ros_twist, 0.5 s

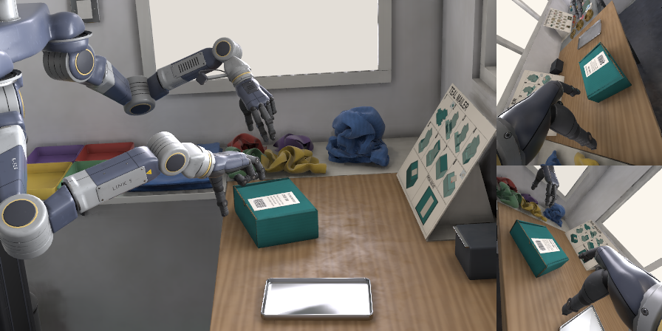R 551 -86 183, 31 27 -91, 53 75 40, 96, tips 15 -12 123, 23 105 124, 6 106 125, -10 40 66, -21 39 60. L 533 342 183, 19 8 -98, -54 84 -4, 96, tips 15 12 123, 23 -102 126, 7 -106 125, -10 -40 66, -21 -40 59. Base. Camera 830 -1602 810, -16 93 -34, 99 15 -6

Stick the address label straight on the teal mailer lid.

finished: true
